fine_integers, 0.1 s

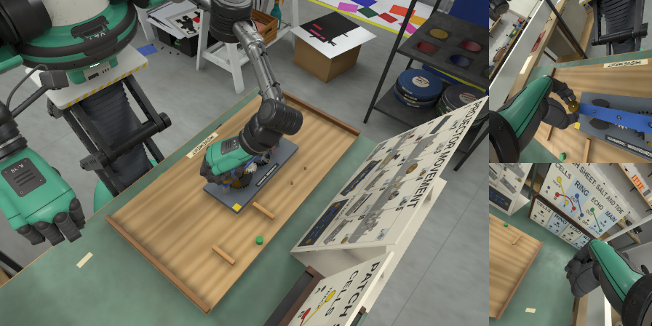R 531 -280 262, 0 0 -100, 100 0 0, 0, tips 21 44 80, 17 48 124, 6 44 75, -10 40 66, -22 38 59. L 534 13 99, 1 0 -100, 71 70 1, 24, tips 15 -26 124, 23 -66 126, 5 -65 125, -10 -43 56, -22 -42 51. Base. Camera 875 -282 724, -43 44 -79, 71 70 1
53131,-27997,26247,-22168,-22213,-41,0,2107,4382,8039,1723,4754,12442,619,4381,7480,-1005,4028,6623,-2190,3834,5950,53398,1312,9863,12049,28950,69,2395,1456,-2640,12431,2327,-6593,12596,522,-6477,12495,-985,-4325,5587,-2198,-4156,5128,0,0,0

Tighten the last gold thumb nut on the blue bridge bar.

53131,-27956,26261,-22171,-22215,-33,0,2144,4379,8049,1708,4740,12471,621,4381,7472,-1011,3996,6646,-2173,3822,6004,53413,1406,9923,6975,30583,85,3305,1556,-2040,12431,2327,-7293,12496,522,-7177,12495,-985,-4125,5887,-2130,-4072,5219,5,4,2
